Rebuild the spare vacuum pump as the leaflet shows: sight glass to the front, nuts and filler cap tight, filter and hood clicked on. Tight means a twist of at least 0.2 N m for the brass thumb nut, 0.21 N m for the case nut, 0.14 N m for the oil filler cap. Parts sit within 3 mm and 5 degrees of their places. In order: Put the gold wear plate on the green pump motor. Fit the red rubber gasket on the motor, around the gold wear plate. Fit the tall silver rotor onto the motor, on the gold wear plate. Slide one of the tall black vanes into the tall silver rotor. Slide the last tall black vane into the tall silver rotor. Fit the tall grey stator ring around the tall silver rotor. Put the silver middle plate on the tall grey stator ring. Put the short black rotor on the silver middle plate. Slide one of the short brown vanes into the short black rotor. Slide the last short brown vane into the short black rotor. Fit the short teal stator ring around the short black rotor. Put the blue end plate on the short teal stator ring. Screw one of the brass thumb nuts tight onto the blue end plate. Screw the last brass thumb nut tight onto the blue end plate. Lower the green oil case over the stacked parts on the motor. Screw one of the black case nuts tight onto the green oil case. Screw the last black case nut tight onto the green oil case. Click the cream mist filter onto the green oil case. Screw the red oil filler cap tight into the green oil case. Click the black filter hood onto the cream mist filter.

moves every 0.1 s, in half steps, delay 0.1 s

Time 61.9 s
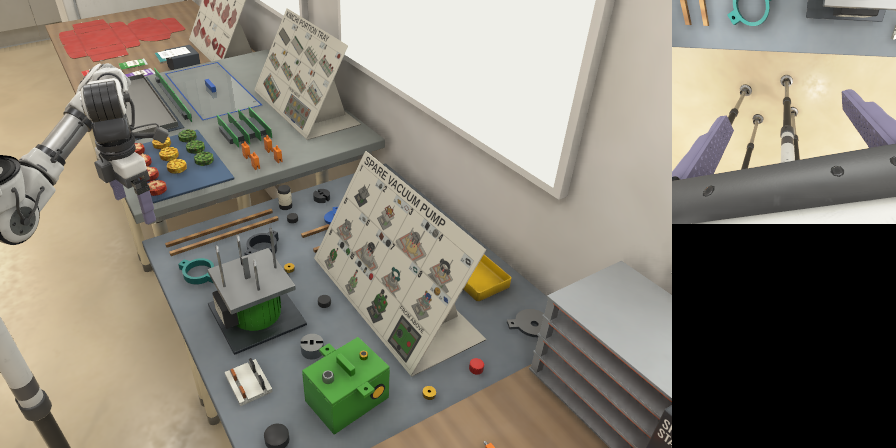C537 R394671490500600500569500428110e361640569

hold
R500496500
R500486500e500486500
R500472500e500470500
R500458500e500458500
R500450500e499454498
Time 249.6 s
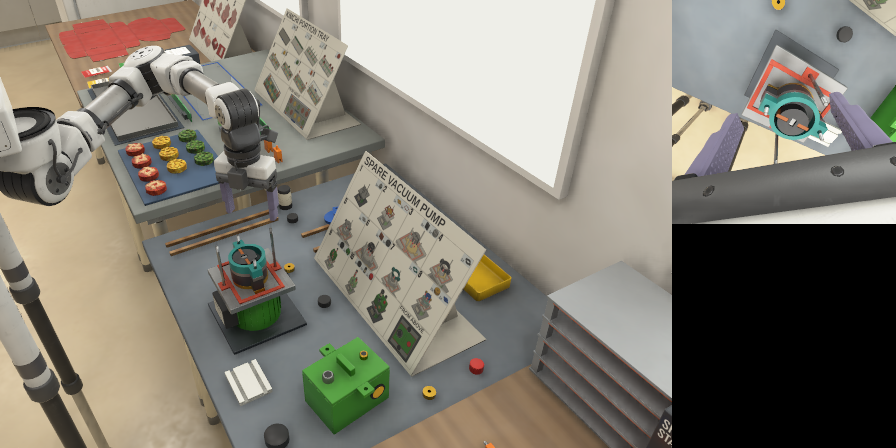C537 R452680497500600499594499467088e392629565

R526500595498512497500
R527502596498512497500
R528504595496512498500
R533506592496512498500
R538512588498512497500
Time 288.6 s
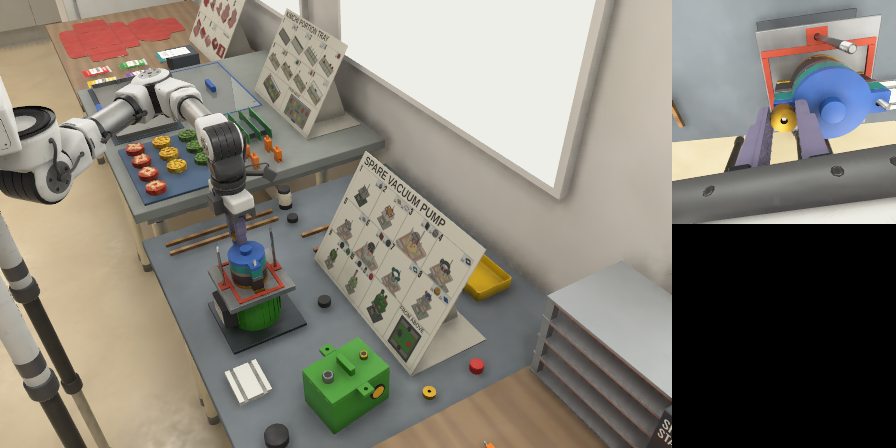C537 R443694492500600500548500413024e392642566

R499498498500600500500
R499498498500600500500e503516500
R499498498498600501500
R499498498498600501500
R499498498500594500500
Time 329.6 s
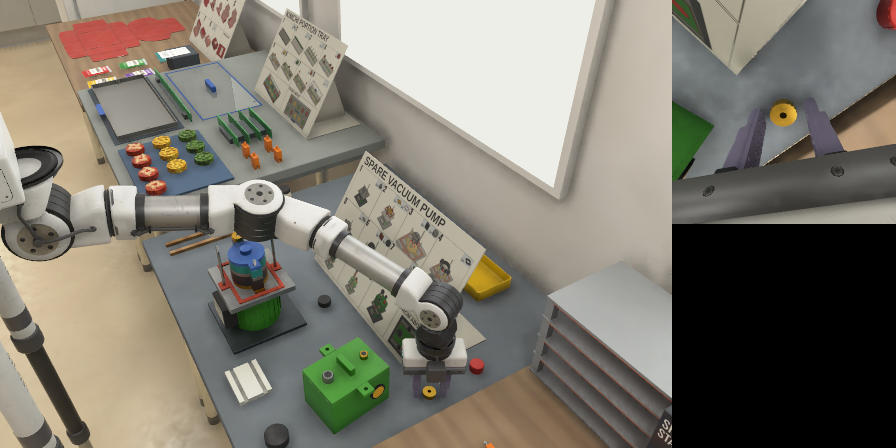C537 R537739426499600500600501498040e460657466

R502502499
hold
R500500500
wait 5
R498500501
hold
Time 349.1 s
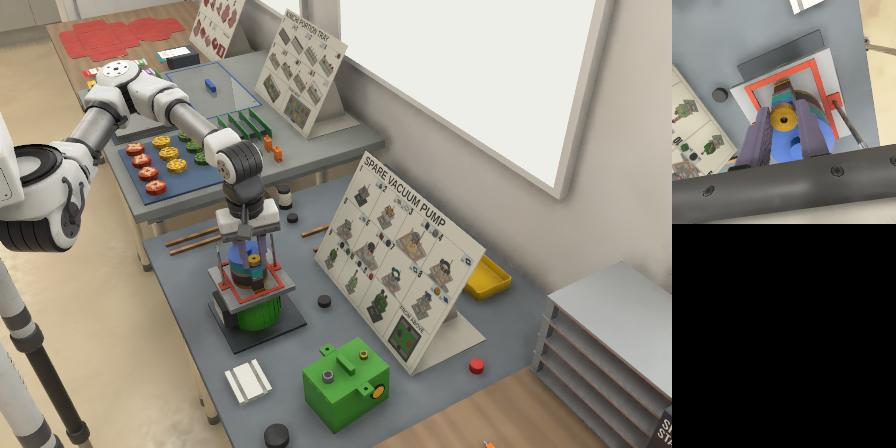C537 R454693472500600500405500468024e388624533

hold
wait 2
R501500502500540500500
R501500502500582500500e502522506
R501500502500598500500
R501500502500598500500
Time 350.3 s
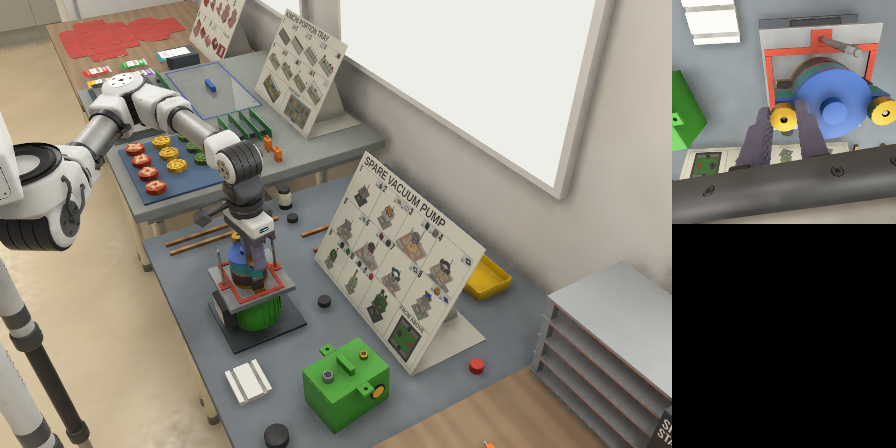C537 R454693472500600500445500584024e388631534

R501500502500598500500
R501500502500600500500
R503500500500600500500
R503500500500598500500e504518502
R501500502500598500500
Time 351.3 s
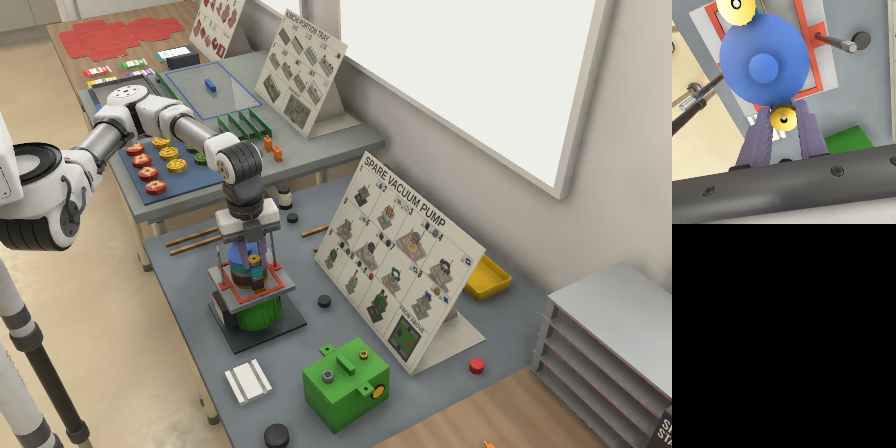C537 R454694472500600500596500528024e389638534

R500500500500598500500
R500500500500600500500
R500500500500600500500
R500500500500600500500e503514500
R500500500500600500500
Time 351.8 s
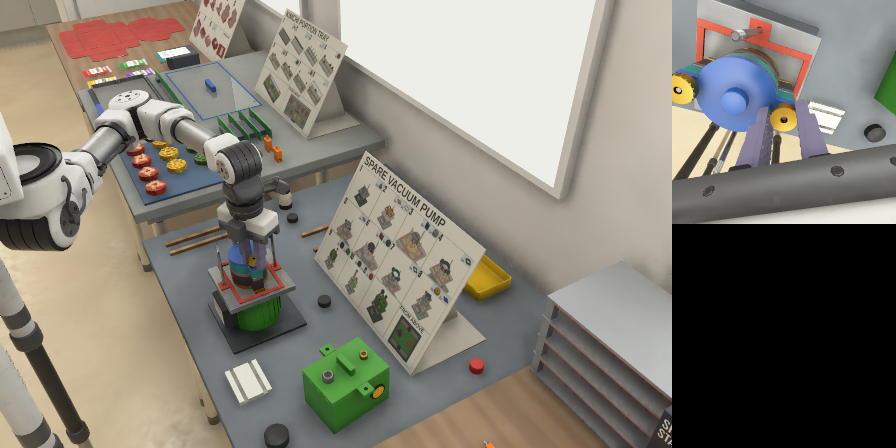C537 R454694472500600500580500440024e389641534

R500500500500598500500
R500500500501598502500
R500500500501600502500
R500500500500600500500e502514499
R500500500500600500500
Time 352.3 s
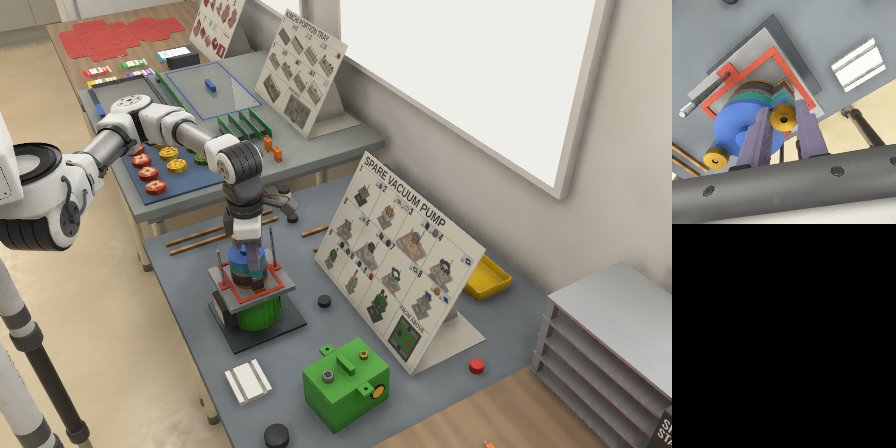C537 R454694472500600500500500400024e389644534

R500500500500592500500
R500500500500558500500
hold
hold
R500500500500500500500
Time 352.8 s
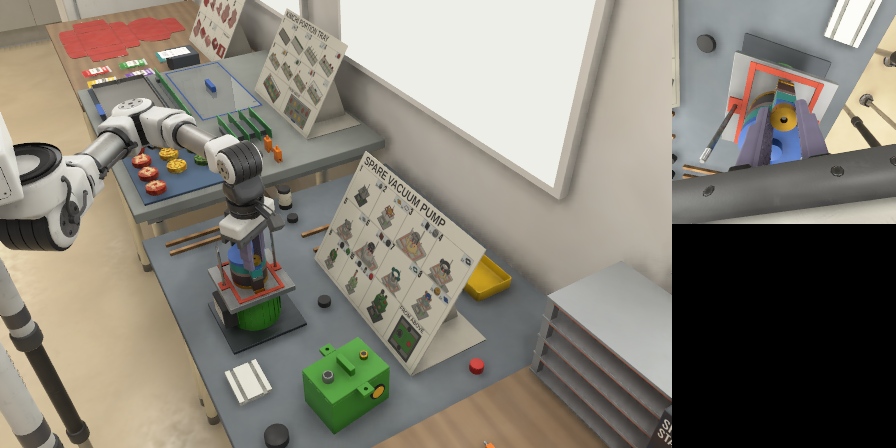C537 R454694472500600500448500414024e389646534

R500500500500500500514
R500500500500500500509
hold
hold
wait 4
R500500500500456500500
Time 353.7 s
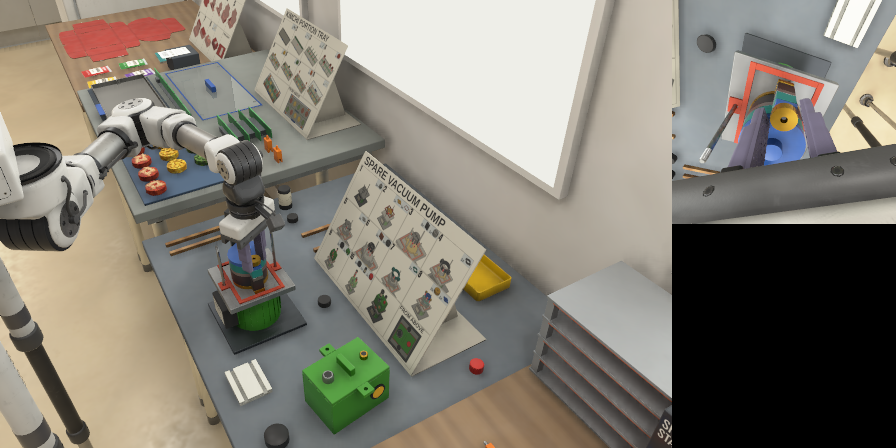C537 R454694472500600500448500414033e389646534

R500502500500412500500
R500502500500394500500
R500500500500394500500e500498500
R500500500500394500500
R500500500500394500500
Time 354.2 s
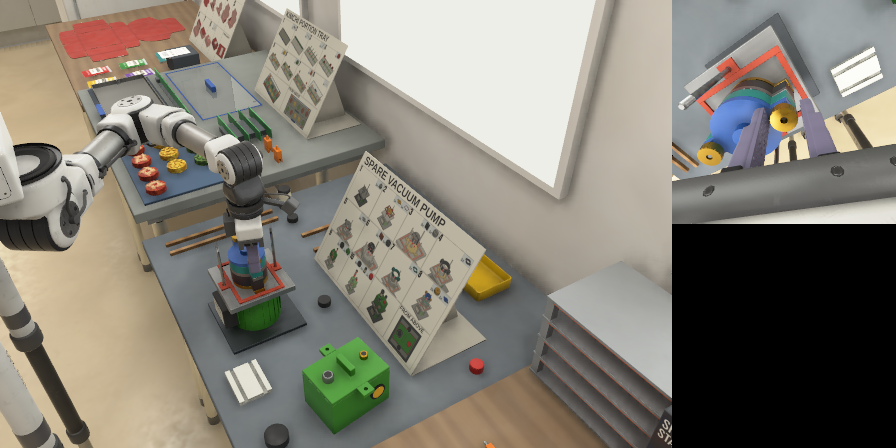C537 R454694472500600500527500404033e389644534

R500500500500394500500
R500500500500394500500
R500500500500392500500
R498500501500392500500e498494501
R498500501500394500500
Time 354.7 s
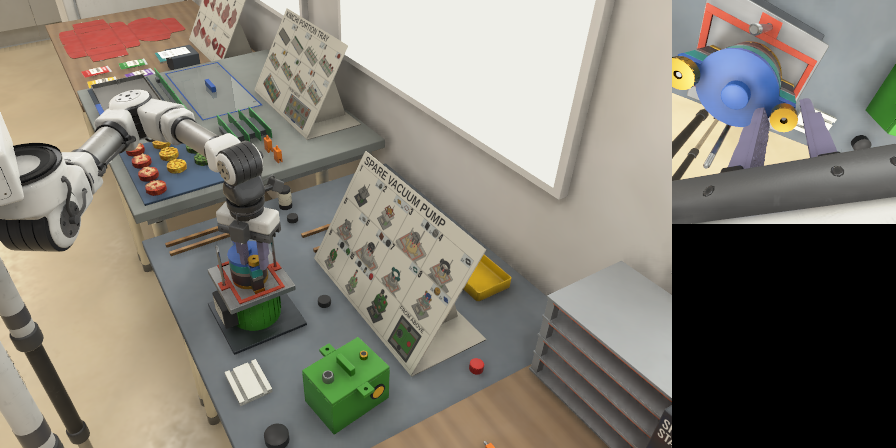C537 R454694472500600500596500471033e389641534

R500500500500394500500
R500500500500394500500
R500500500500394500500
R500500500500394500500e498494501
R500500500500394500500
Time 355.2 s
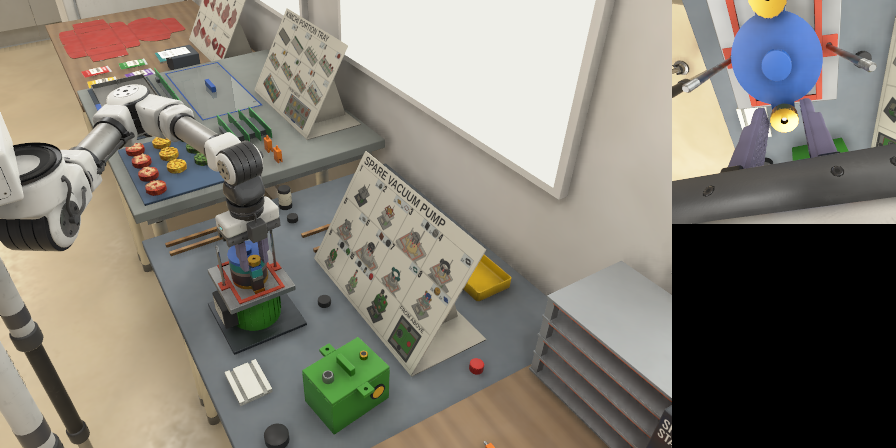C537 R454694472499600500576500565033e389638534

R500500500502394499500
R500500500502394499500
R500500500500394500500
R500500500500394500500
R500498500500394500500e499490498
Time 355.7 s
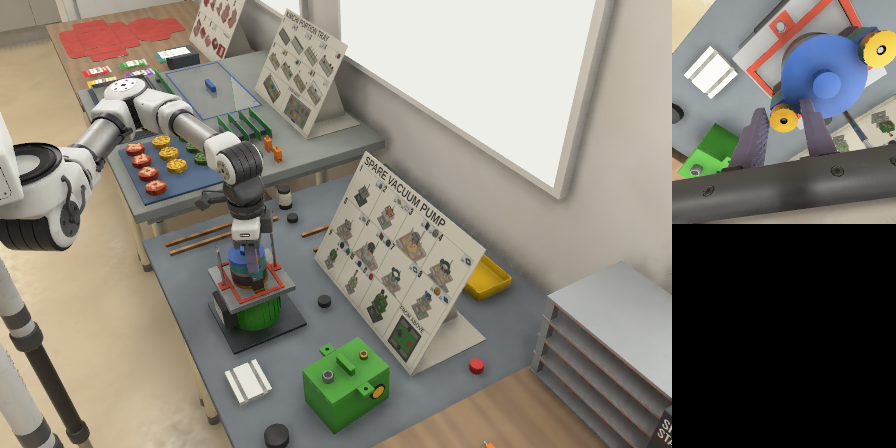C537 R454694472500600500487500599033e389634534

R502498499500394500500
R501500502500392500500
R500500500500392500500
R500500500500394500500e499486498
R500500500500394500500
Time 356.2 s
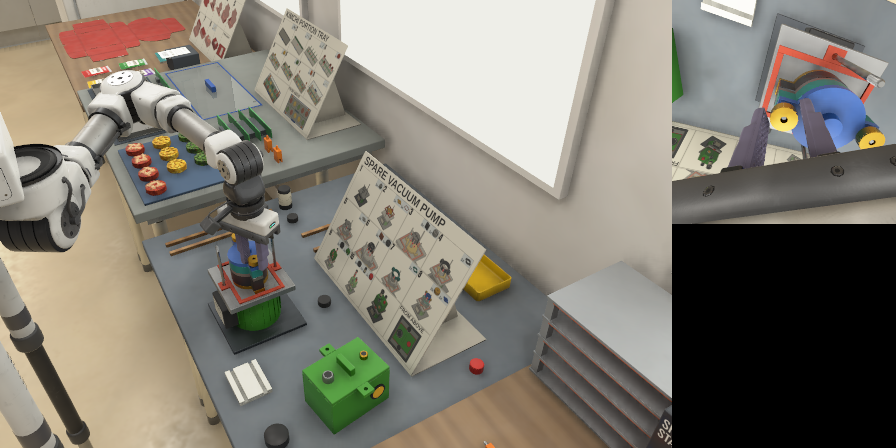C537 R454694472500600500410500543033e388630534

R500500500500394500500
R500500500500402500500e500484497
R500500500500438500500
R500500500500478500500
hold
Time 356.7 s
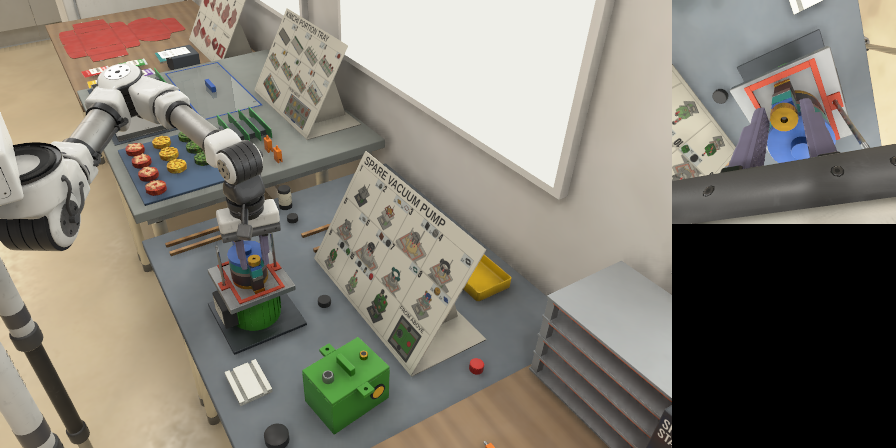C537 R454694472500600500405500467033e388626533

hold
R502500499500500500467
hold
hold
hold
R501500502
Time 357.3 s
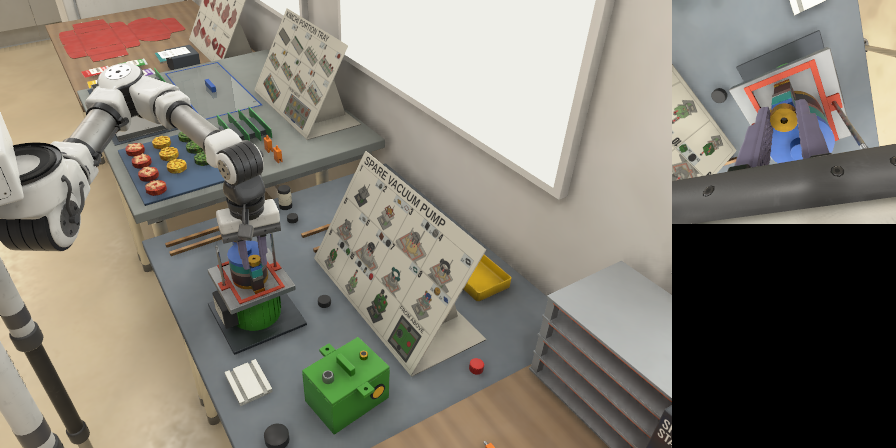C537 R454694472500600500405499467024e388626533

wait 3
R501500502502542499500
R501500502500582500500
R501500502500598500500
R501500502500600500500e502522503
R503500500500600500500
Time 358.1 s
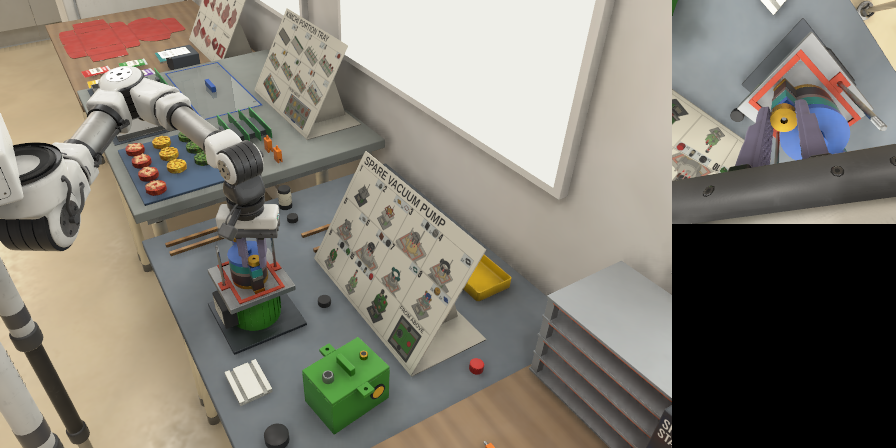C537 R454694472499600500401499515024e388628533

R503500500500600500500
R501500502499600498500
R501500502499600498500
R501500502500600500500
R501500502500600500500e501520502
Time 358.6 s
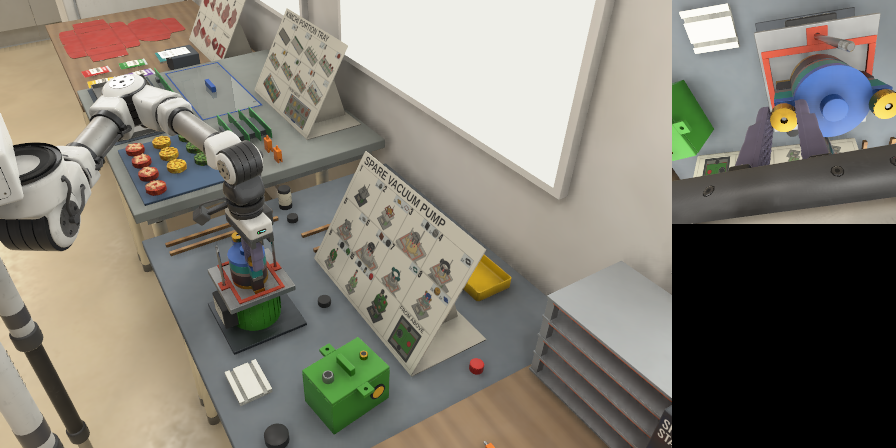C537 R454694472499600500453500588024e388633534

R501500502500600500500
R503500500499600498500
R503500500499600498500
R501500502500600500500
R501500502500600500500
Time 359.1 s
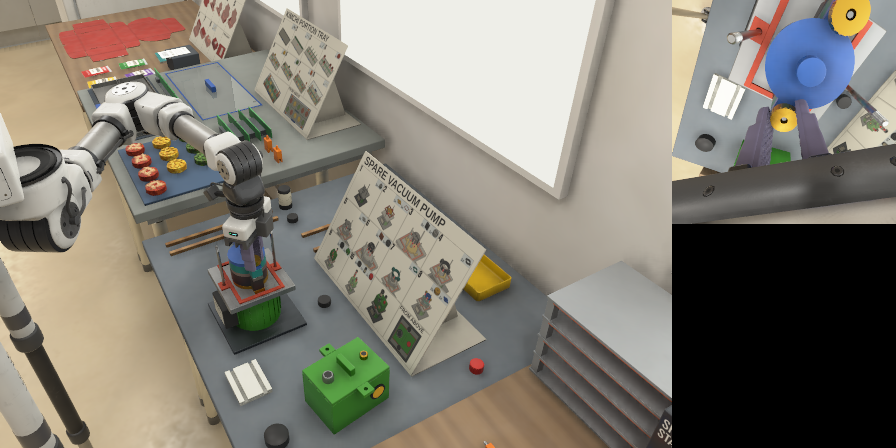C537 R454694472500600500543500590024e389637534

R501500502500598500500
R502500499500598500500
R502500499500600500500e504518502
R502500499500600500500
R500500500498600501500
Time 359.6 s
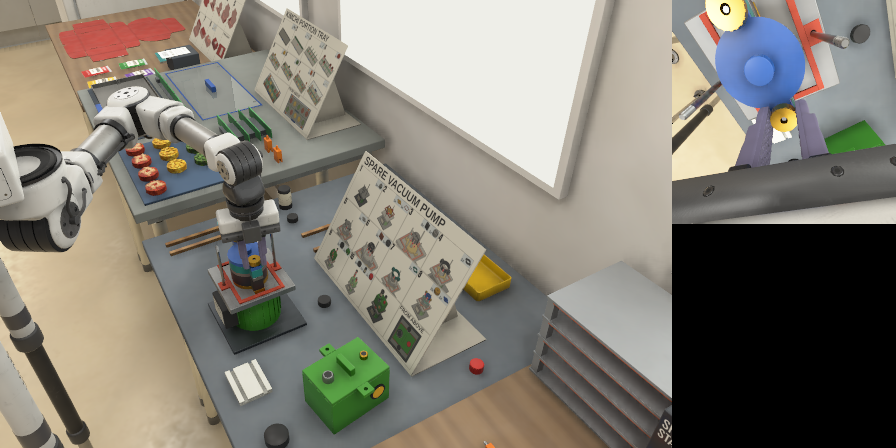C537 R454694472500600500598500520024e389640534

R500500500498600501500
R500498500500600500500
R500498500500600500500
R500498500500598500500e503512500
R500498500500598500500
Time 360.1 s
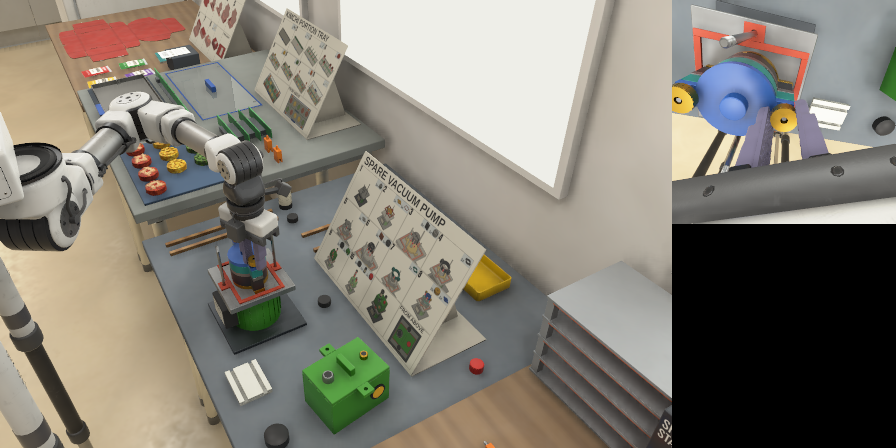C537 R454694472500600500574500433024e389642534

R500498500500600500500
R500498500500600500500
R500498500500600500500
R498500501500600500500
R498500501500592500500
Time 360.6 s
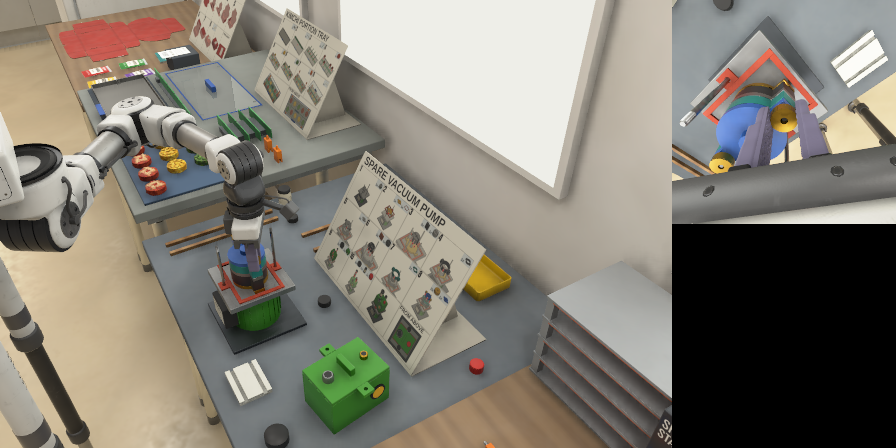C537 R454694472500600500491500400024e389645534

R498500501500558500500
hold
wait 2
R498500501500500500515
R498500501500500500509
hold
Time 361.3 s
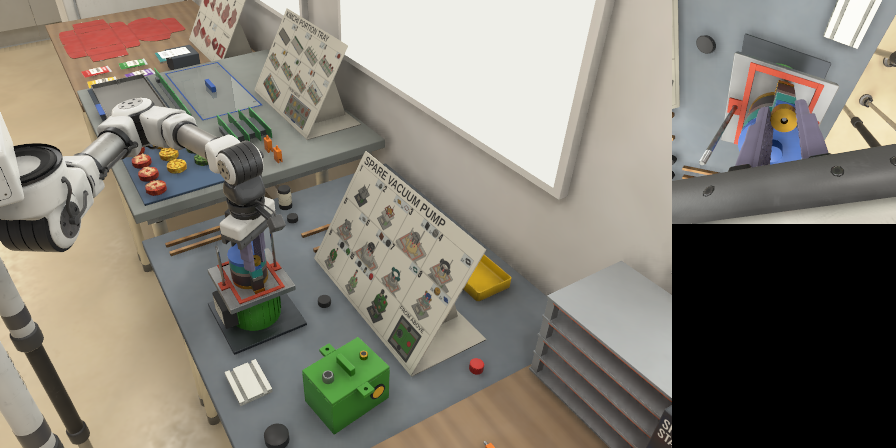C537 R454694472500600500448500414024e389645534

hold
hold
R500500500
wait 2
R500500500500456500500e502504499
R500500500500410500500
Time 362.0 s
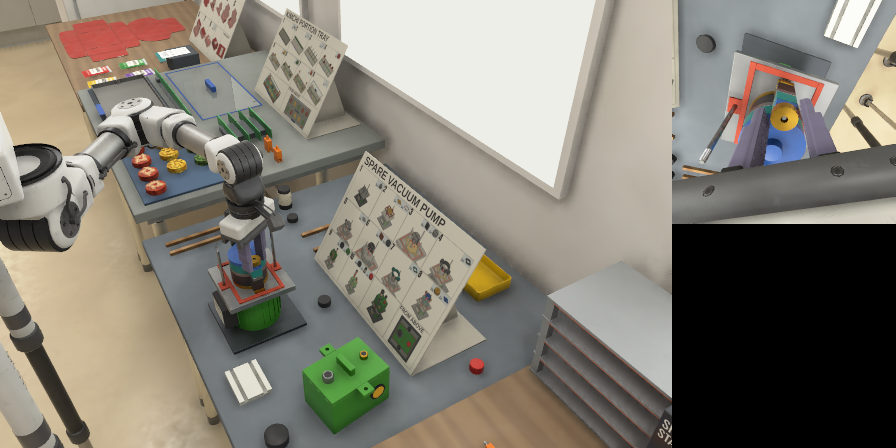C537 R454694472500600500448500414033e389645534

R500500500500394500500
R500500500501394502500
R500498500500394500500
R500498500500394500500e500496500
R500500500500394500500
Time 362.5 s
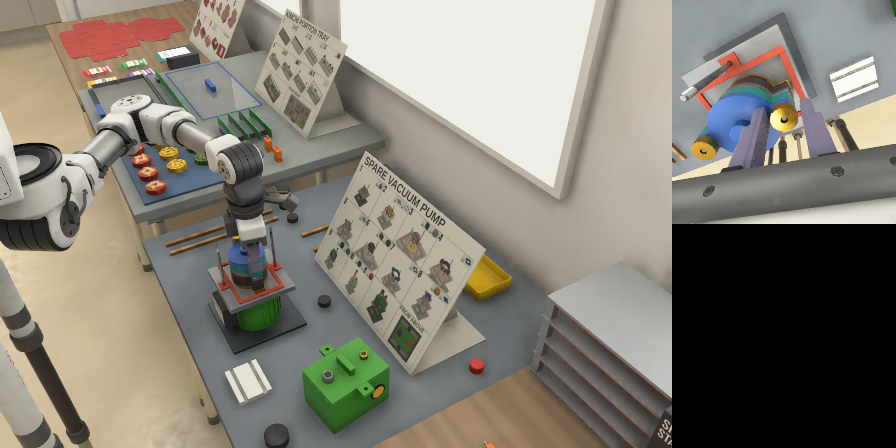C537 R454694472500600500537500407033e389643534

R500500500500394500500
R500500500500394500500
R500500500500394500500
R501500502500394500500e500494500
R501500502500392500500
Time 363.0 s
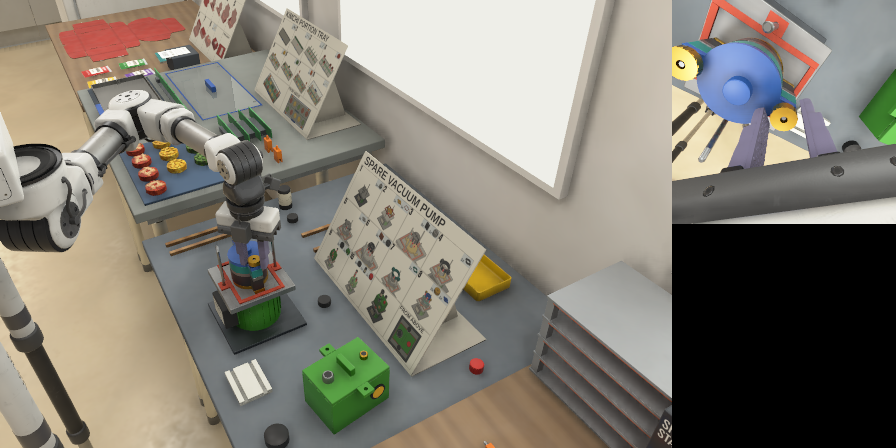C537 R454694472500600500598500480033e389641534

R500500500500392500500
R499500498500394500500
R499500498500394500500
R498500501500394500500
R498500501500394500500e497492500
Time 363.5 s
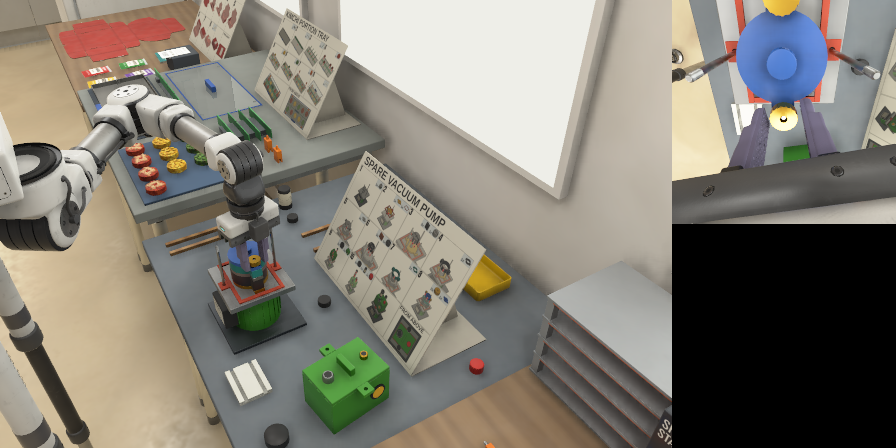C537 R454694472500600500569500572033e389638534

R500500500500394500500
R502500499500394500500
R500498500500394500500
R500498500502394499500e499488498
R500500500502394499500
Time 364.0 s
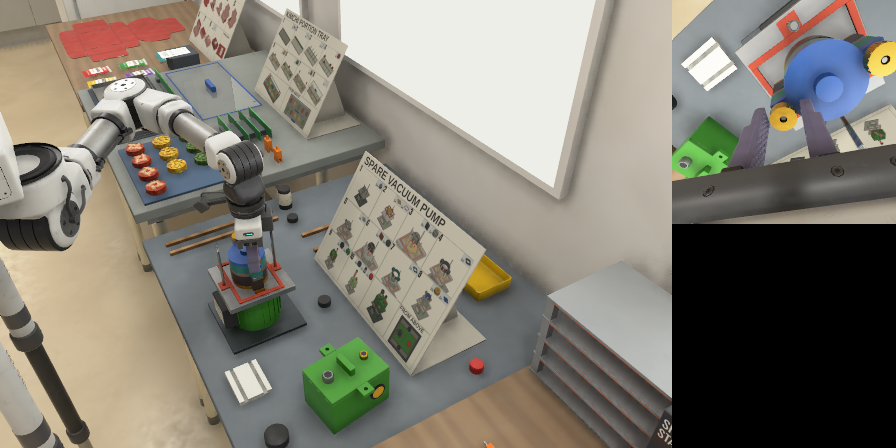C537 R454694472500600500477500597033e388634534

R500500500500394500500
R500498500500394500500
R500500500500394500500
R500500500500394500500e502486499
R500500500500392500500
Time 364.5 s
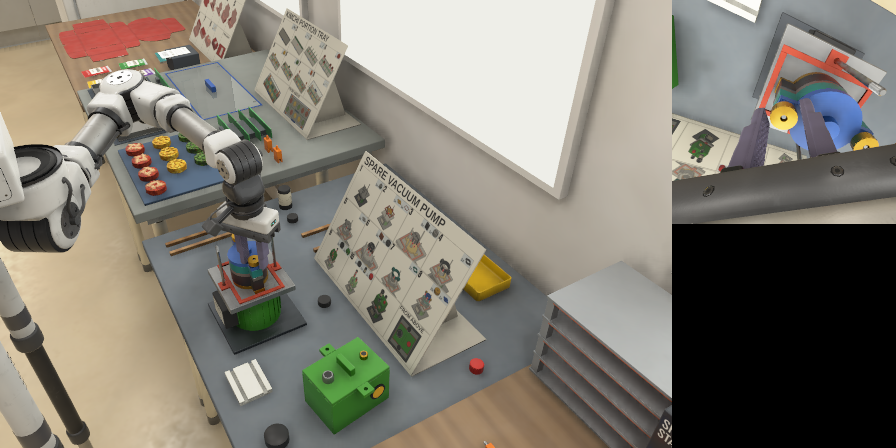C537 R454693472500600500406500534033e388629533

R500500500500400500500
R499500498500438500500
R500500500500478500500
hold
hold
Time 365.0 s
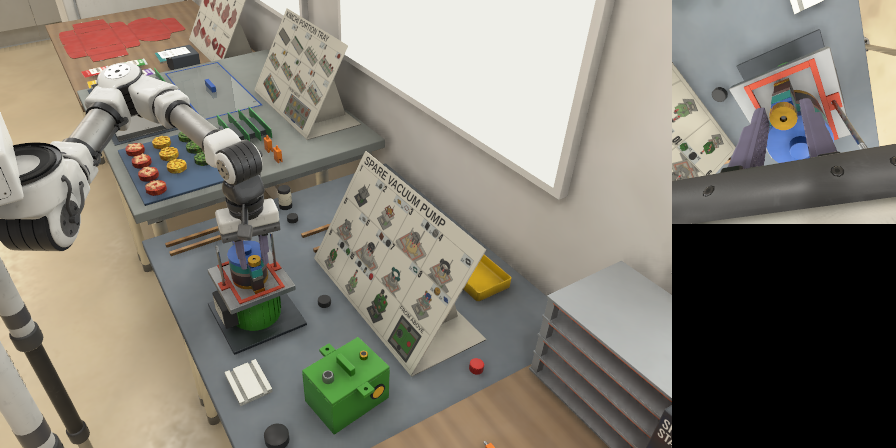C537 R454693472500600500406500467033e388626533

R500500500500500500467
hold
hold
hold
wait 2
R500500500500542500500
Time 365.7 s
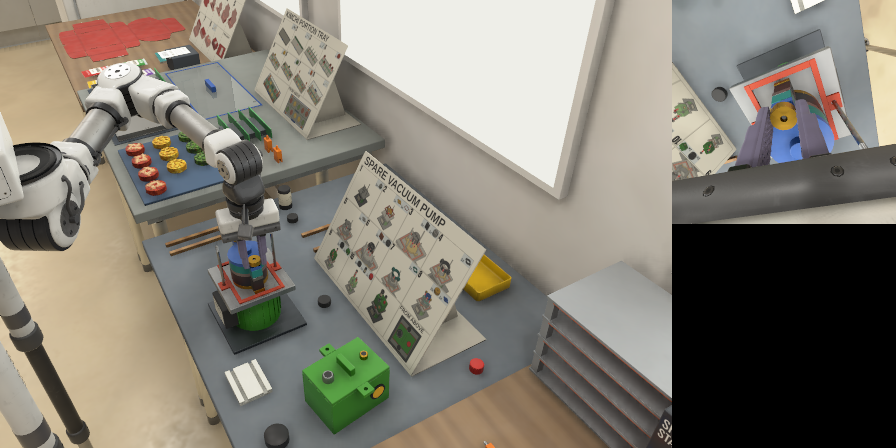C537 R454693472500600500406500467024e388626533

R500500500500584500500
R500500500500598500500e501522504
R500500500500598500500
R500500500500600500500
R499500498500600500500
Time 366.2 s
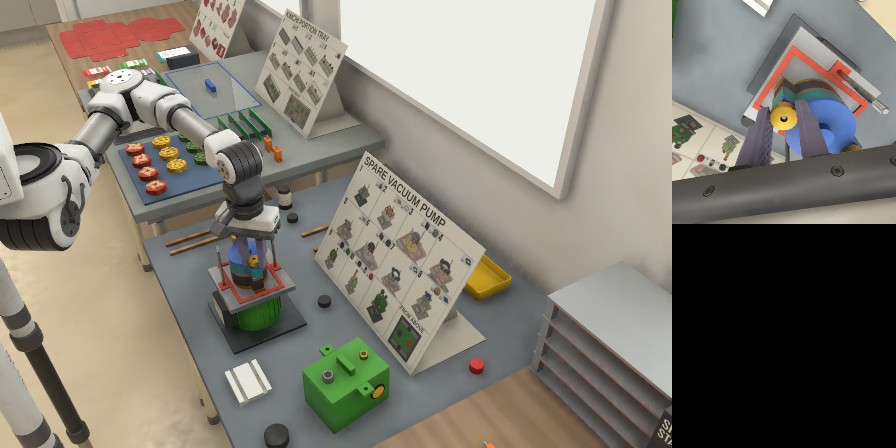C537 R454694472500600500406500533024e388630534

R500500500500598500500
R500498500500600500500e501520502
R500498500500600500500
R500498500500598500500
R500498500500598500500
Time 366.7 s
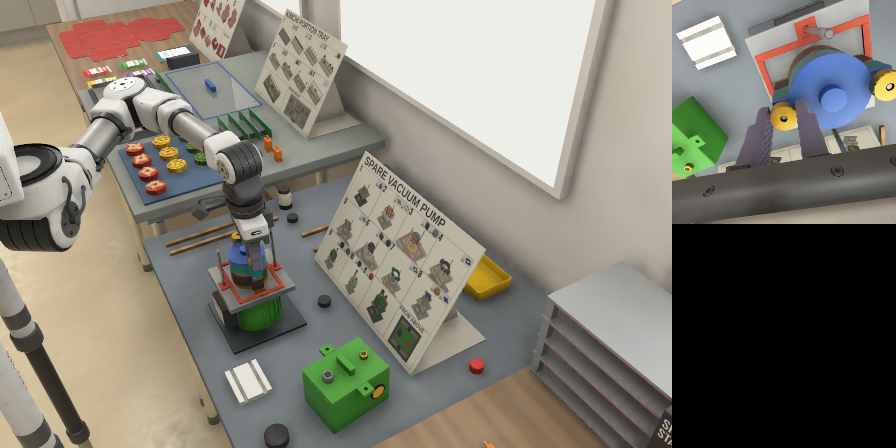C537 R454694472500600500470500596024e388634534

R500498500500600500500
R500498500500600500500
R498498501500600500500e503518500
R498498501500600500500
R500498500501598502500
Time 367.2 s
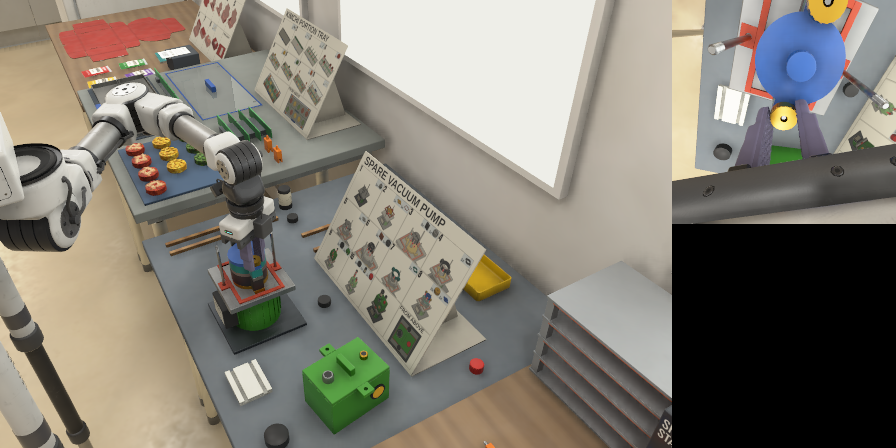C537 R454694472500600500559500581024e388638534

R500498500501598502500
R501498502500600500500
R501498502498600501500
R500498500500598500500e501516502
R501498502500598500500
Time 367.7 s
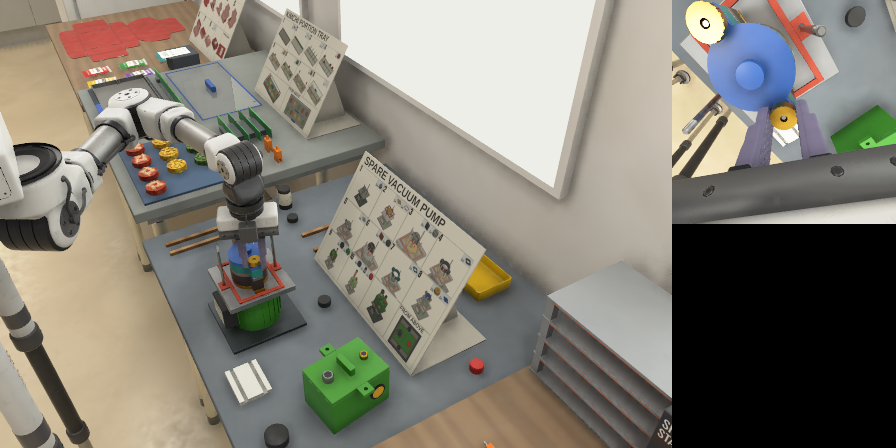C537 R454694472500600500600500501024e389640534

R501498502500600500500
R501498502500600500500
R501498502500600500500
R501498502500598500500
R501498502500598500500e500512500
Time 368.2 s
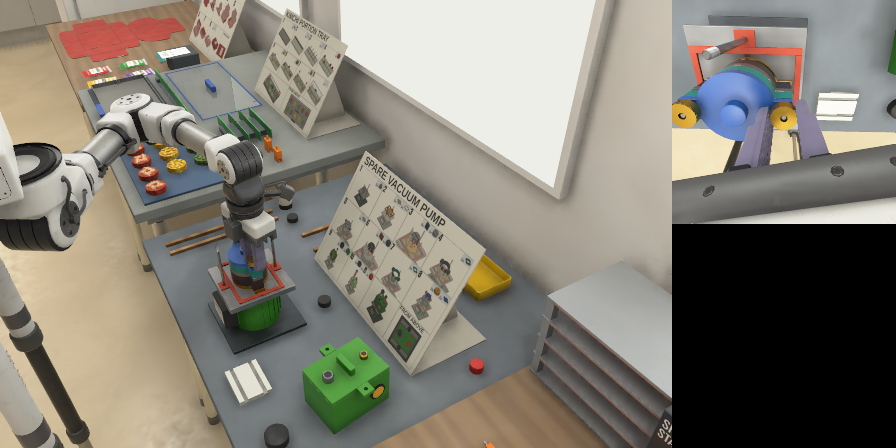C537 R454694472500600500560500420024e389643534

R501498502500600500500
R500498500500600500500
R500498500500600500500
R500498500500592500500
R500498500500558500500
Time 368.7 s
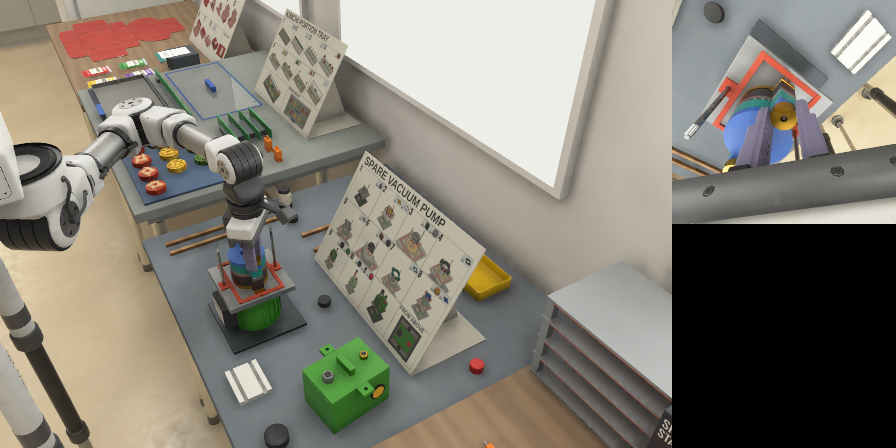C537 R454694472500600500473500404024e390645534

R500498500500522500500
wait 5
R500496500
hold
hold
R500496500500500500515
R500496500500500500509
hold
hold
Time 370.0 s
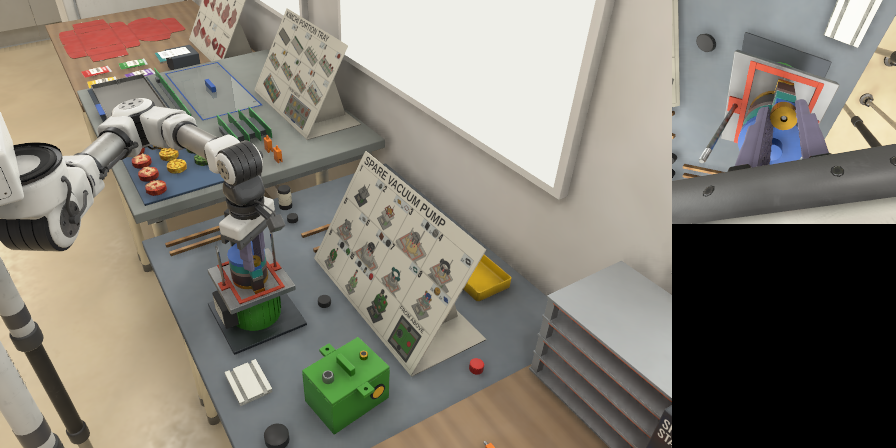C537 R454694472500600500449500414024e390646534

hold
hold
hold
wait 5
R500502500
hold
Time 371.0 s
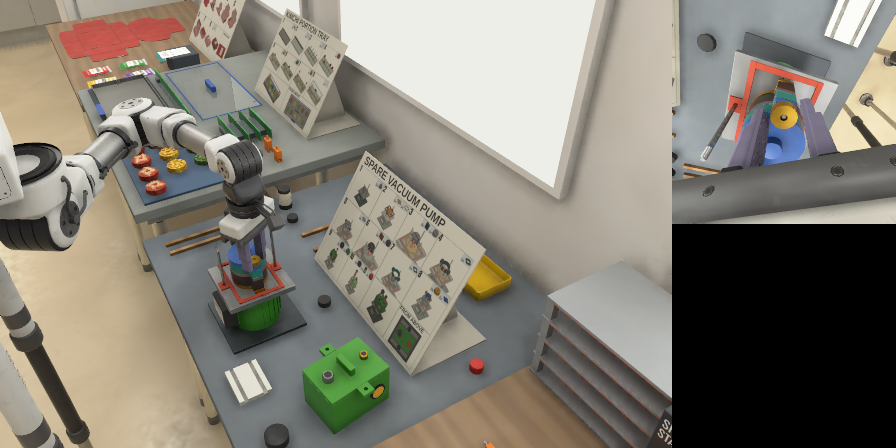C537 R454693472500600500449500414033e390645534

hold
hold
R500500500500456500500e498506501
R501500502500410500500
R501500502500394500500
R500500500500394500500
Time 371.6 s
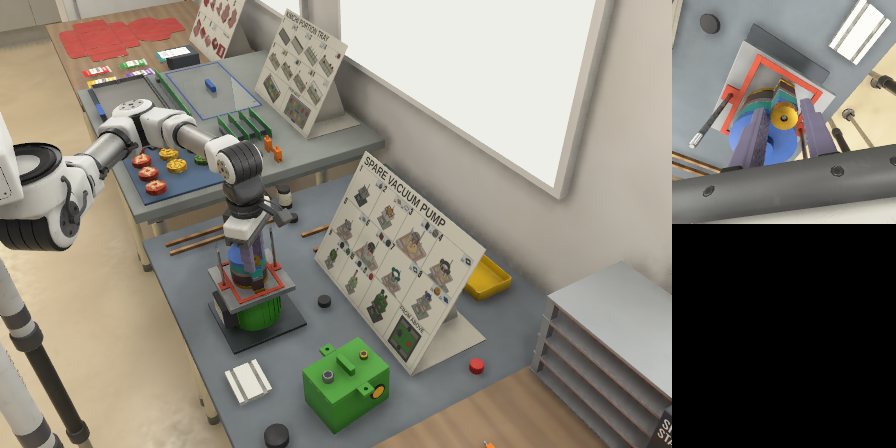C537 R454694472500600500479500402033e390646534

R500500500500394500500
R500500500500394500500
R500500500500392500500e498496501
R500500500500392500500
R500500500500394500500
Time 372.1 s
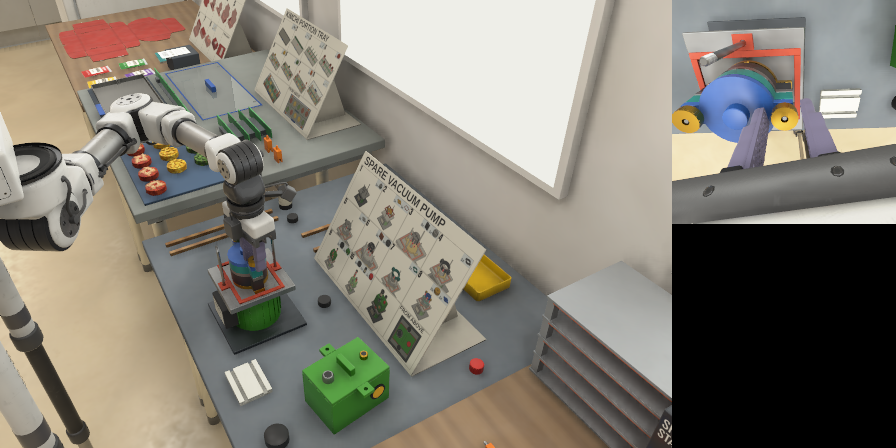C537 R454694472500600500571500429033e389643534

R500500500500394500500
R500500500500394500500
R500500500500394500500e498494501
R500500500500392500500
R500500500500392500500
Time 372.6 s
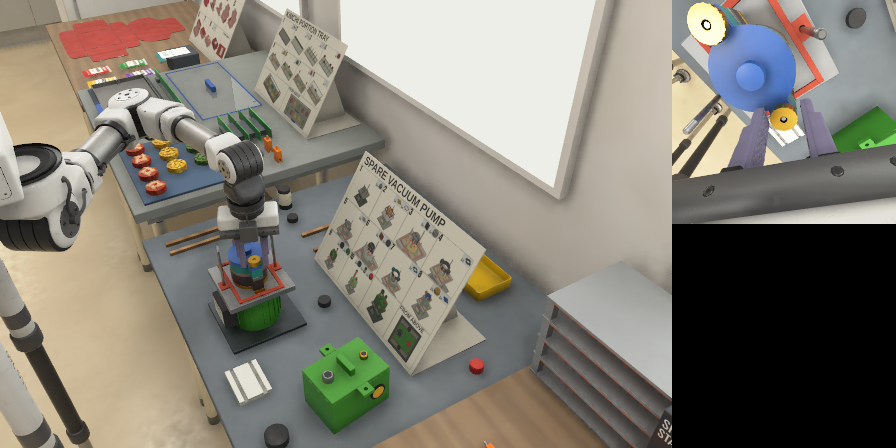C537 R454694472499600500598501521033e389640534

R500500500502394499500
R500500500502394499500
R500500500500394500500e500492500
R500500500500394500500
R500500500500394500500
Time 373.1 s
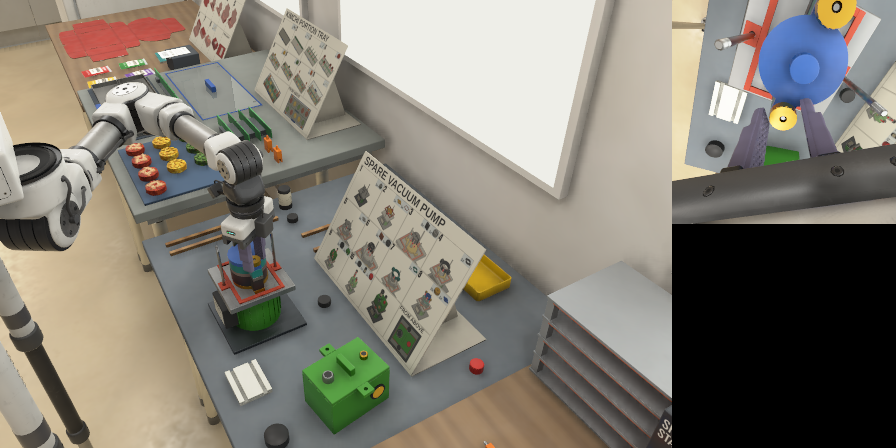C537 R454694472500600500535500594033e389637534

R499498498500392500500
R500498500500392500500
R500500500500394500500e499490498
R500500500500394500500
R500500500500394500500
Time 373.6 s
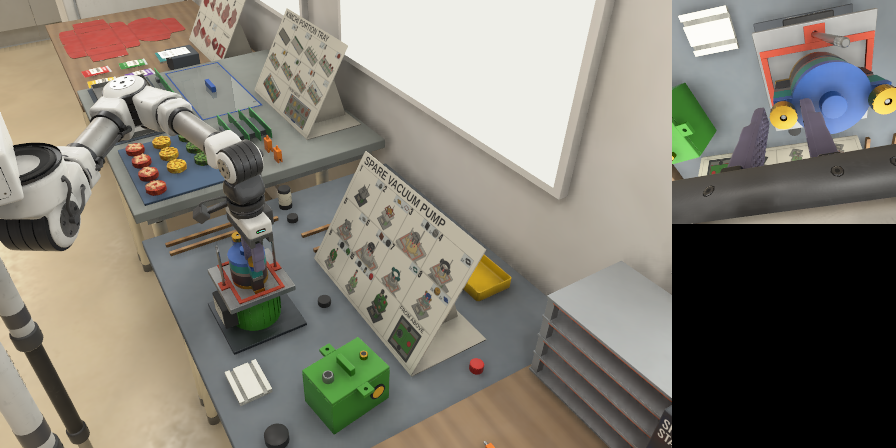C537 R454693472499600500440500580033e388633534

R500500500502394499500
R500500500500392500500e500486497
R500500500500392500500
R500500500500400500500
R500500500500438500500
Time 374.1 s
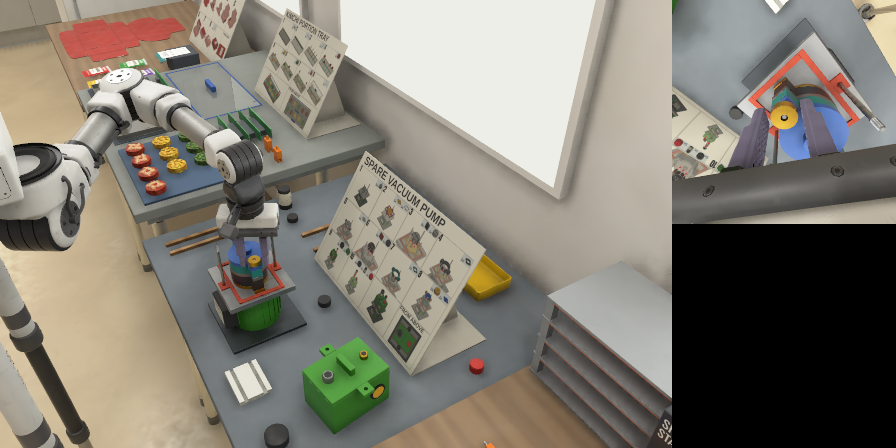C537 R454693472500600500400500492033e388628533

R500500500
hold
hold
R500500500500500500467
hold
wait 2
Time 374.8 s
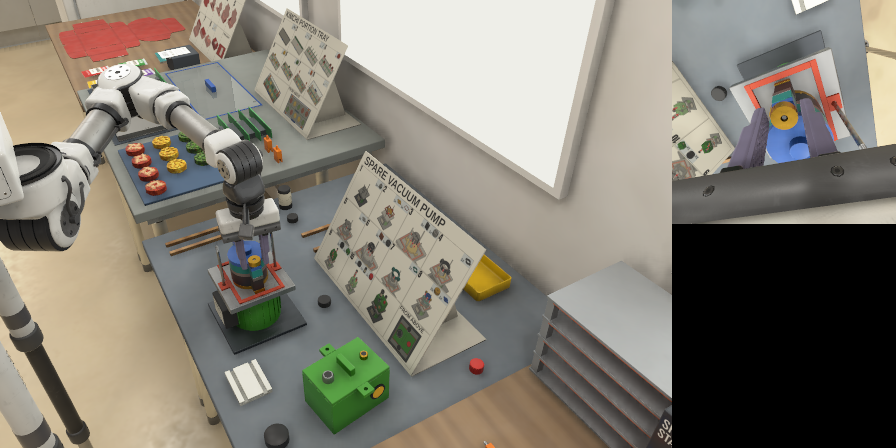C537 R454694472500600500406500465033e388627533

hold
hold
hold
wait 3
R500500500500542500500
R500500500500582500500
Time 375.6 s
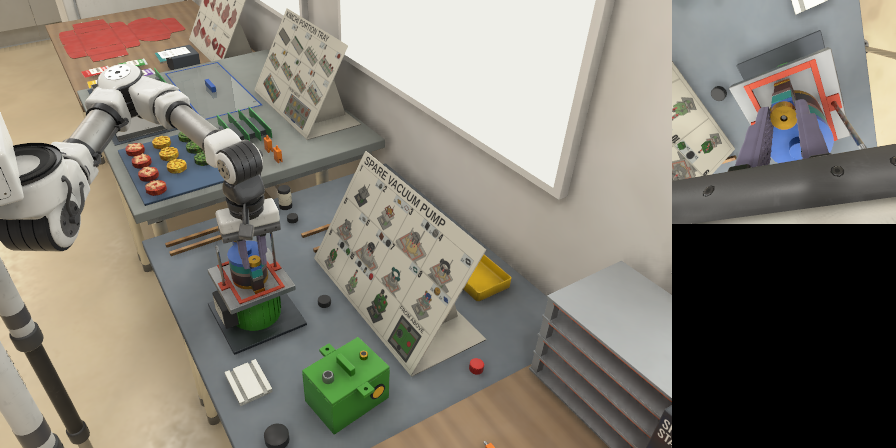C537 R454694472500600500405500469024e388627533

R500500500500598500500e502522503
R500500500500598500500
R500500500500598500500
R500500500500600500500
R500500500500600500500
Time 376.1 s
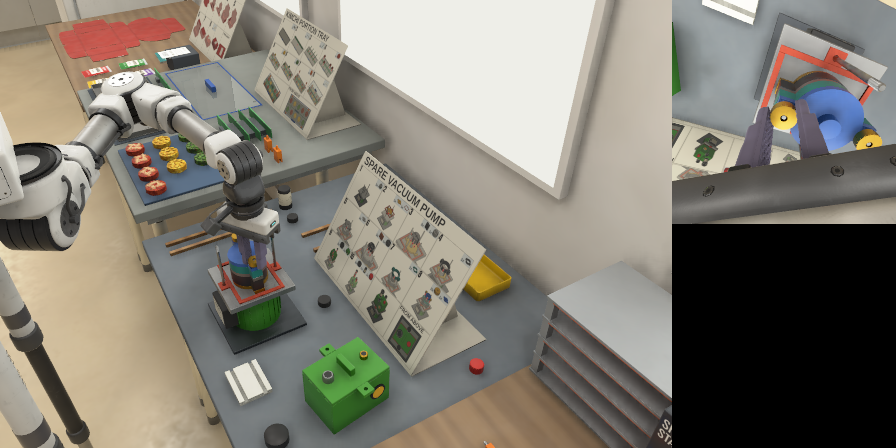C537 R454694472500600500417500556024e388631534

R500500500500600500500e501520502
R500500500500600500500
R500498500500598500500
R500498500500598500500
R498498501500600500500
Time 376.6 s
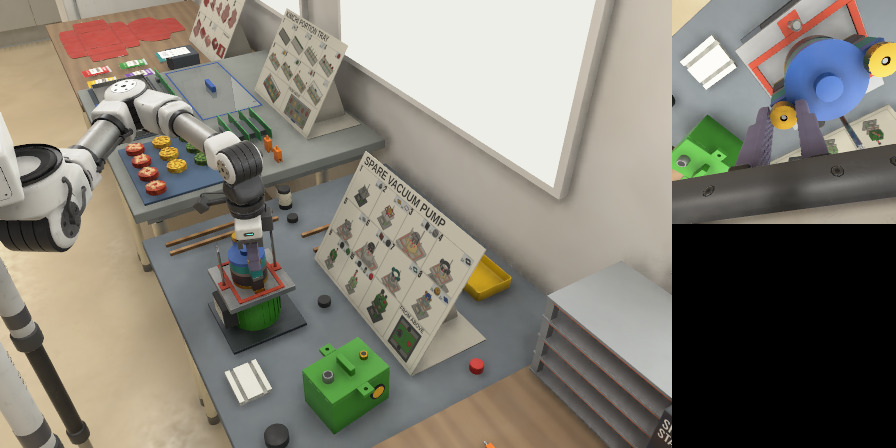C537 R454694472500600500495500600024e388635534

R498498501500600500500
R498498501500600500500e503518500
R500498500500600500500
R500498500500600500500
R500498500500600500500
